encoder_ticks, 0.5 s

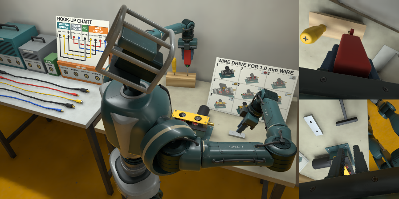R joints 88 31 -94 86 -71 80 -80, 461 -80 177, -24 27 -93, -74 -67 0, 19. L joints 95 52 -101 45 -83 87 -136, 548 524 211, 1 0 -100, 78 -62 0, 42. Torso joints 490. Base. Camera -175 -689 1045, 27 73 -63, 91 -41 -8
3044,2395,973,3025,1243,2953,1143,19,3132,2644,893,2558,1107,3036,496,42,490,0,0,2048

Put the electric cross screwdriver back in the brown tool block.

3044,2395,973,3024,1243,2954,1143,19,3077,2640,897,2549,1119,2992,490,25,489,0,0,2048
